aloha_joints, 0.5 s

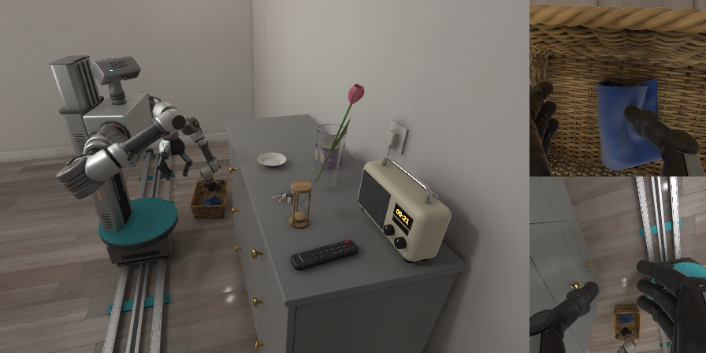R joints 128 81 -102 114 -74 111 35, 374 -422 786, 0 0 -100, -100 0 0, 42, tips 0 -31 145, 23 29 147, 0 29 147, -23 29 146. L joints 44 42 -115 56 -134 23 -30, 398 460 81, 21 16 -96, -1 -99 -17, 74, tips 0 17 144, 23 -76 144, 0 -75 144, -23 -75 143. Torso joints 328. Base. Camera 655 -1462 1375, 5 86 -51, 100 -6 0
[0.767, 0.726, -2.008, 0.983, -2.332, 0.402, -0.521, 0.59, 0.000, 0.017, 0.144, 0.023, -0.076, 0.144, 0.000, -0.075, 0.144, -0.023, -0.075, 0.143, 2.226, 1.421, -1.773, 1.984, -1.292, 1.931, 0.606, 0.33, 0.000, -0.031, 0.145, 0.023, 0.029, 0.147, 0.000, 0.029, 0.147, -0.023, 0.029, 0.146, 0.328, 0.000, 0.000, 0.000]

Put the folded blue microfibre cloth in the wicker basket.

[0.716, 0.637, -2.027, 0.817, -2.223, 0.328, -0.601, 0.69, 0.000, 0.017, 0.144, 0.023, -0.089, 0.137, 0.000, -0.088, 0.137, -0.023, -0.088, 0.137, 2.226, 1.421, -1.773, 1.984, -1.292, 1.930, 0.606, 0.33, 0.000, -0.031, 0.145, 0.023, 0.029, 0.147, 0.000, 0.029, 0.147, -0.023, 0.030, 0.147, 0.328, 0.000, 0.000, 0.000]
